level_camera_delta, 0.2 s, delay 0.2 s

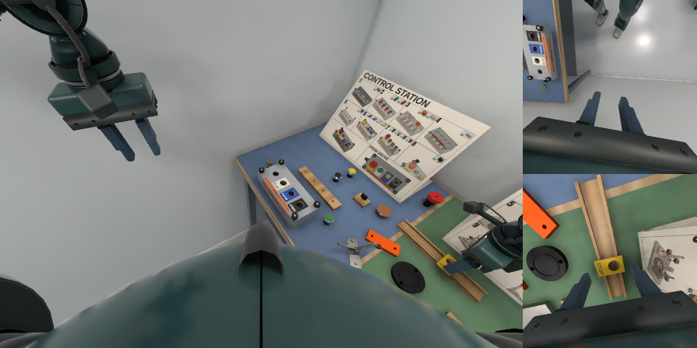R 511 522 145, 0 100 0, 89 0 46, 70. L -216 238 256, 0 100 0, -94 0 -34, 33. Base. Head 0 50. Camera 1432, 0 77 64, 100 0 0

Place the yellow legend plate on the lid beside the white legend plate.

R501525501 L500500500 B500500500 E499500
